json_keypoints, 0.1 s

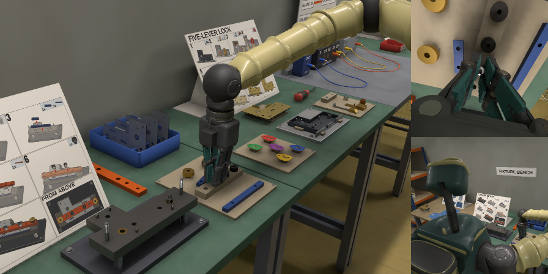R 668 -126 45, -1 1 -100, -100 8 1, 9. Camera 186 718 594, 47 -77 -42, -84 -54 5
{"arm": {"points": [668.5, -126.8, 164.7, 682.4, -127.2, 44.6, 653.2, -124.9, 44.8]}}

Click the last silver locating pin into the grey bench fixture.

{"arm": {"points": [668.4, -127.0, 167.6, 677.9, -127.1, 47.5, 657.9, -125.5, 47.6]}}
